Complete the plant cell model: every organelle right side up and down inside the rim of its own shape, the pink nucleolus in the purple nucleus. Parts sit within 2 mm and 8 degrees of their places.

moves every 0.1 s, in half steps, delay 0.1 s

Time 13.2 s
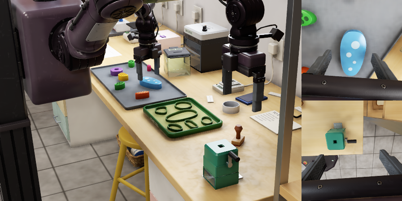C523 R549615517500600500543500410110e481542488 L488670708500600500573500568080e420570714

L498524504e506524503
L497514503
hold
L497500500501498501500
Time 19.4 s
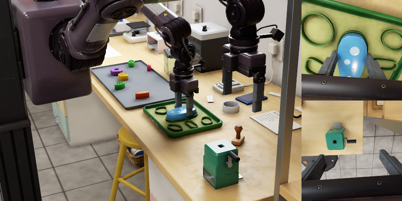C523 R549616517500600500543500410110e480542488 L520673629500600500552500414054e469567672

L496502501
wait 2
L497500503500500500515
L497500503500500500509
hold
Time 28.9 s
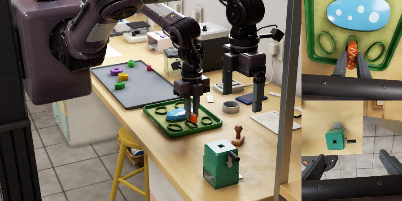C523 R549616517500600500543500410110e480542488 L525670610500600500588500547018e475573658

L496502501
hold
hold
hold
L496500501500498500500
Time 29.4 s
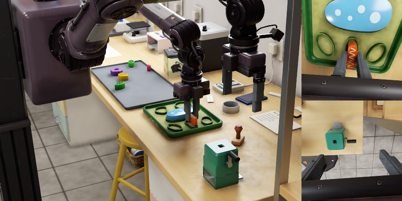C523 R549616517500600500543500410110e480542488 L525670610500600500588500547018e475574658

L494502503
L496504501
L497506500
L497506500
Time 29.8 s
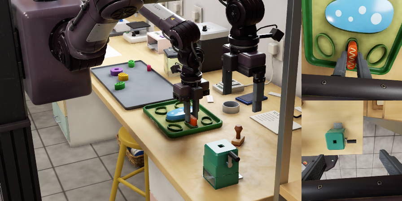C523 R549616517500600500543500410110e480542488 L525672610500600500588500547018e475575658

L499506501
L499506501
L499506501
L499506501
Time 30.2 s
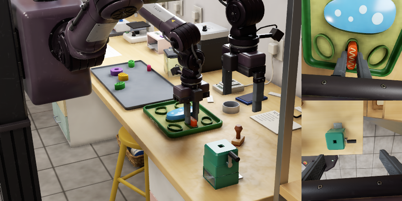C523 R549615517500600500543500410110e480542488 L525673610500600500588500547018e475576658

hold
hold
L499500501
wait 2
L499500501500498500514
L499500501500498500509
hold
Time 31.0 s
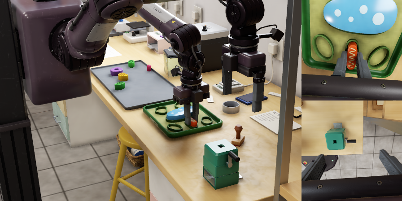C523 R549616517500600500543500410110e480542488 L525674610500600500588500548018e475576658

L499500501501500499500
hold
hold
L496494501
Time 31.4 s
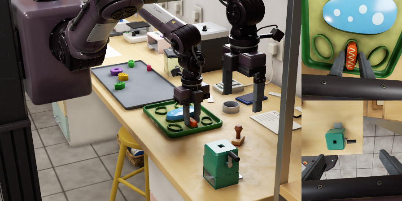C523 R549616517500600500543500410110e480542488 L525674610500600500588500548027e475576658

L496490501
L497482500
L497472500
L497470500
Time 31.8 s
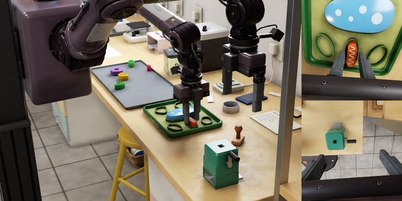C523 R549616517500600500543500410110e480542488 L525670610500600500588500548027e475574658

L496478501
L497490503
L499496501
hold
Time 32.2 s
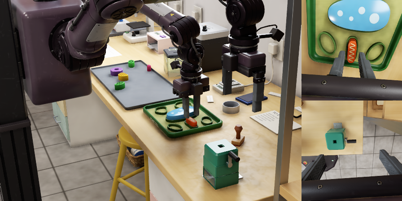C523 R549616517500600500543500410110e480542488 L525667610500600500588500548027e474573659

hold
hold
L494494508500500500521
L491490517500502500500
L489484529e490482522
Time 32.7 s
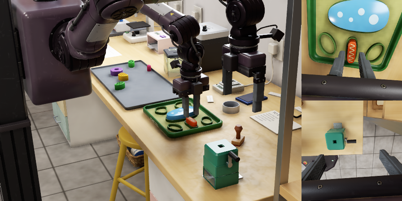C523 R549616517500600500543500410110e480542488 L524666612500600501588500547027e474572660

L484482542500504500500
L476486557500506500500
L470492571500506500500
L466496582500506500500
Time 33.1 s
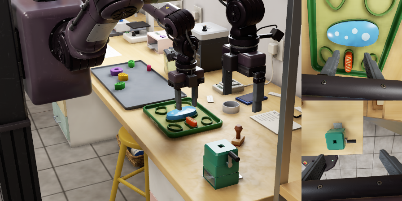C523 R549616517500600500543500410110e480542488 L520664624500600501590499544048e469568672

L466498588500508500500
L467500589500508500500e459488562
L467500589500506500500e458486555
L468500586500506500500
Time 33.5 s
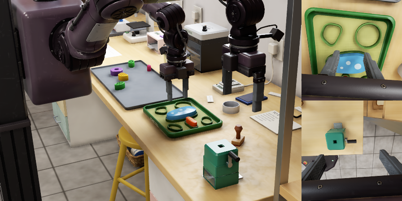C523 R549615517500600500543500410110e480542488 L512664646501600500592499539048e459565687

L466500588500506500500
L465500589500506500500
L467498589500508500500
L467498589500508500500e450494537
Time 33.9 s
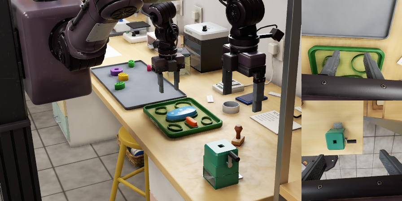C523 R549615517500600500543500410110e480542488 L506664663501600500594499534048e447564699

L466500588500506500500e449492533
L465500586500506500500
L465498586501506501500
L466498588501506501500
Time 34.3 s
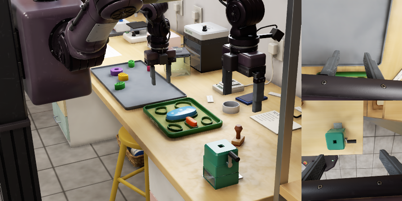C523 R549615517500600500543500410110e480542488 L498664685500600500596500529048e435564706

L466500590500506500500e449520530
L466500590500508500500
L465500589500508500500
L466498588500506500500
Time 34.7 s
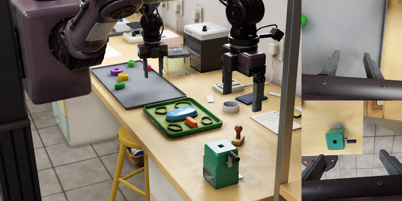C523 R549615517500600500543500410110e481542488 L490664705500600499597500523048e423567712

L467496589501506499500
L469498588501506499500e467516511
L466502588501506501500
L465502586501506501500
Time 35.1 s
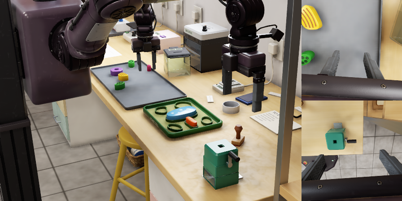C523 R549615517500600500543500410110e481542488 L484664722500600500598500519048e415569715

L466500588500506500500
L468498586500508500500
L466498588501508499500
L469498588501506499500e503516503
